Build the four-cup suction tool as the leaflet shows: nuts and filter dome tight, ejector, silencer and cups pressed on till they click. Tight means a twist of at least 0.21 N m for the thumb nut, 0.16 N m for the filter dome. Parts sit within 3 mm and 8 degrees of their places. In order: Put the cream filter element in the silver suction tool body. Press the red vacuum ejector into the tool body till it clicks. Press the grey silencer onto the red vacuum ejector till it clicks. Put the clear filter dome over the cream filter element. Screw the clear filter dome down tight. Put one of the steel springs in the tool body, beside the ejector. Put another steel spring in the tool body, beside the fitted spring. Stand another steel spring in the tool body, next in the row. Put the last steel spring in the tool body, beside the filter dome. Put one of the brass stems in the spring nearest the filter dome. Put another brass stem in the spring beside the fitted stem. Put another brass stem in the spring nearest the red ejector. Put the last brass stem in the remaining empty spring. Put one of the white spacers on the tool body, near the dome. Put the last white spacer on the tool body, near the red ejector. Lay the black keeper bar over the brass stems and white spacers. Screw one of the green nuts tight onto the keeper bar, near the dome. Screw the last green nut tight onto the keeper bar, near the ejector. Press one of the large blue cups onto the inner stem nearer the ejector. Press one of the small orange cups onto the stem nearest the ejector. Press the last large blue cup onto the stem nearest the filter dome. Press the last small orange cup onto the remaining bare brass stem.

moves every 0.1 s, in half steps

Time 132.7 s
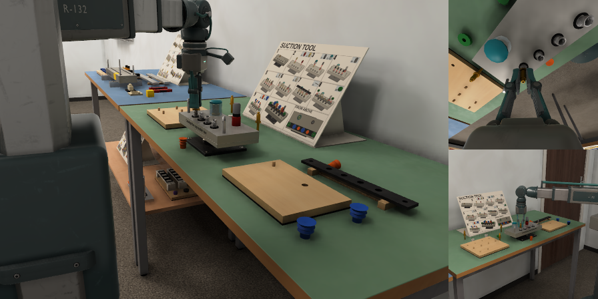C519 R480551498501600500477500403012e469495476

hold
hold
hold
R500498500
R500486500
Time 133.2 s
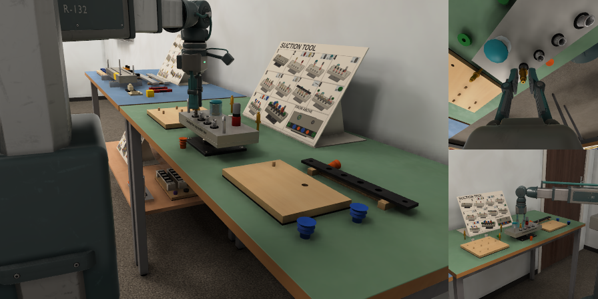C519 R480551498501600500477500403020e469495476

R501470502
R499446507
R499430518500500500508
R499438544
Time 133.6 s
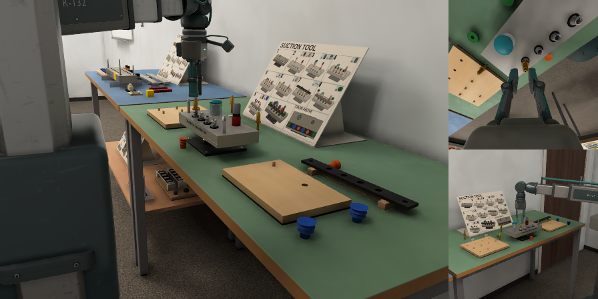C519 R480542500501600500477500403021e469488477

R499460572
R499494598
R496522612
R495544614501500502500
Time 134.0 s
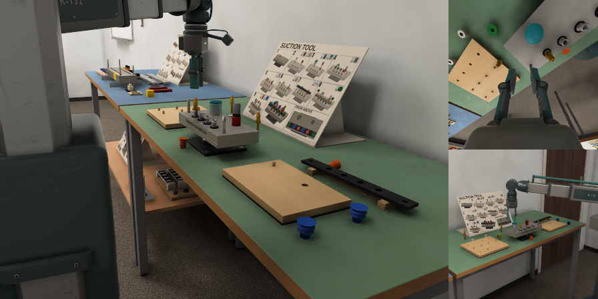C519 R480541517501600500477500403028e470485491

R497556607
R498562594
R496562575
R499550550
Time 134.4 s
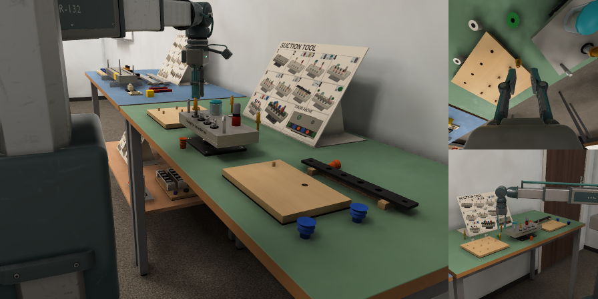C519 R479552533500600500476500403028e471494508

R498538527
R500520511
R499510503
hold
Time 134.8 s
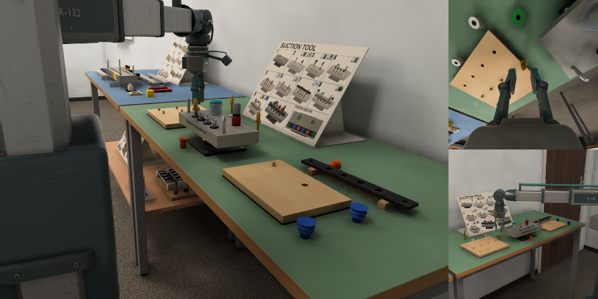C519 R479555535500600500476500403028e471498511

hold
hold
R500506500
R500512500
R500526500
